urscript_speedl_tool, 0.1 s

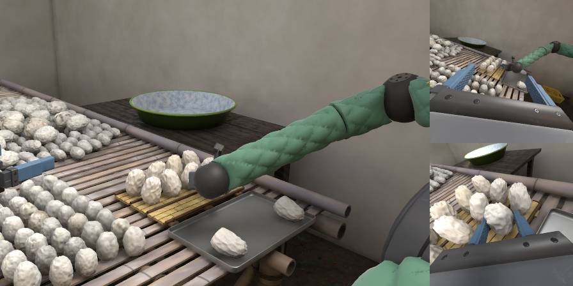R 1 497 1126, -3 41 91, 100 0 4, 51. L -307 256 648, 44 7 90, 90 -1 -44, 110. Camera 561, 1 32 95, 100 -4 0

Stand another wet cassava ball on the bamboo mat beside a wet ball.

speedl(in_tool([-0.027, -0.002, 0.017, -0.05, 0.01, 0.10]), a=5) # right
rq_move(141) # right
speedl(in_tool([0.000, 0.000, 0.000, 0.00, 0.00, 0.00]), a=5) # left
rq_move(0) # left
